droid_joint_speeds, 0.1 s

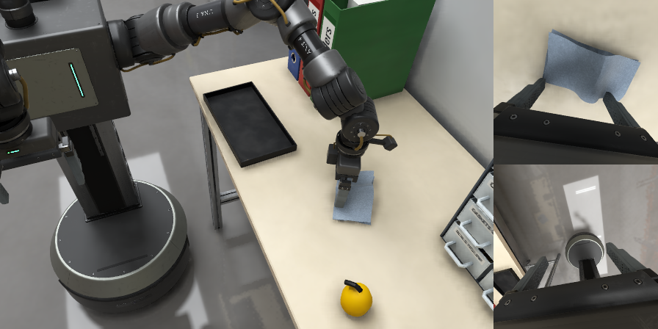R joints 149 -11 -135 78 -38 68 -172, 506 15 250, 0 0 -100, 0 -100 0, 110. L joints -47 136 8 74 -48 40 -7, 520 613 23, 0 0 -100, 86 -50 0, 110. Torso joints 590. Camera 1011 196 769, -62 22 -75, 34 94 0

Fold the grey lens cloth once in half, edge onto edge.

[-0.02, -0.03, -0.02, -0.04, 0.00, 0.02, -0.01, 0.00, 0.09, 0.14, -0.18, -0.30, -0.08, 0.37, -0.22, 0.00, 0.001]
